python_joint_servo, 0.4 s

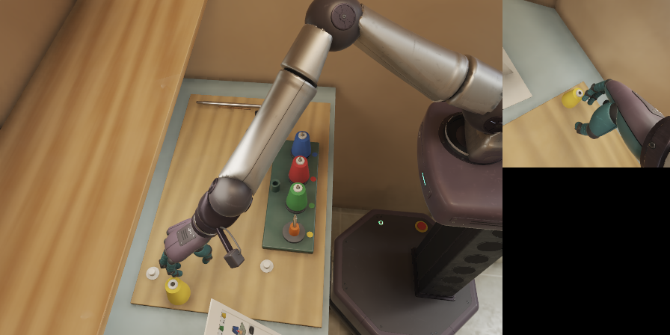R joints 5 66 51 82 87 -32 -121, 630 292 916, 0 0 -100, 90 45 0, 46, tips 15 16 125, 24 77 125, 6 77 126, -10 40 66, -21 39 60. Torso joints 745. Base. Camera 420 578 1758, 11 -54 -83, -99 -13 -5
arm.servo_j([0.090, 1.146, 0.889, 1.439, 1.522, -0.563, -2.104])
arm.gripper.move(0.046)
arm.move_thumb(0.015, 0.016, 0.125)
arm.move_index(0.024, 0.077, 0.125)
arm.move_middle(0.006, 0.077, 0.126)
arm.move_ring(-0.010, 0.040, 0.066)
arm.move_little(-0.021, 0.039, 0.060)
torso.move(0.745)
base.move(0.000, 0.000, 0.000)

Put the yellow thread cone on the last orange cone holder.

arm.servo_j([0.061, 1.332, 1.021, 1.175, 1.741, -0.569, -2.684])
arm.move_thumb(0.015, 0.015, 0.125)
arm.move_middle(0.006, 0.077, 0.125)
